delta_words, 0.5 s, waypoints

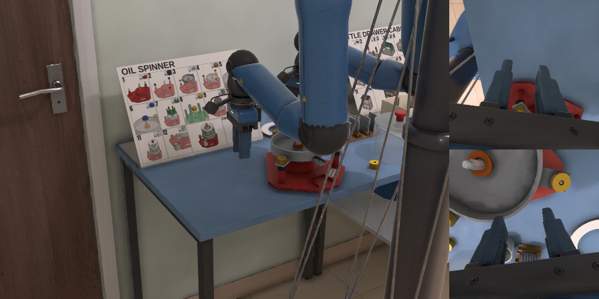R 215 620 1573, -6 100 -7, -79 0 62, 47. L 40 617 1342, 0 100 0, -32 0 95, 32. Base. Camera 749, 0 42 91, 100 1 0

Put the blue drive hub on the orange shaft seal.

R left 24 down 46 away 200 tipaway 9 ccw 17 tipright 5 L away 1 tipaway 0 B500500500
